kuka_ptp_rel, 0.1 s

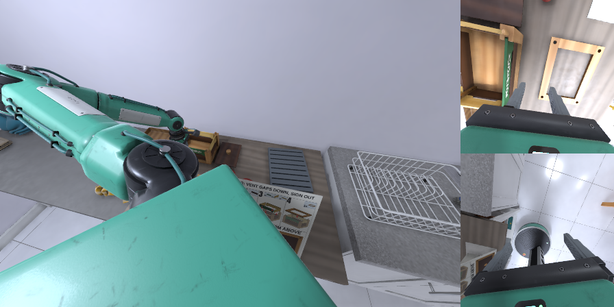R joints 77 73 -78 129 86 -91 76, 429 -331 292, 0 0 -100, -34 -94 0, 110. L joints 71 123 -109 116 83 -53 -52, 175 653 150, 1 0 -100, -71 -70 -1, 50. Torso joints 821. Base. Head 58 48. Camera 94 67 750, 35 57 -74, 85 -53 0

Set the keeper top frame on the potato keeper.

R: PTP_REL {A1 0.00, A2 -0.06, A3 -0.01, A4 -0.06, A5 -0.01, A6 -0.01, A7 0.00}
L: PTP_REL {A1 -0.32, A2 -0.13, A3 -2.06, A4 0.77, A5 -1.85, A6 1.98, A7 1.48}
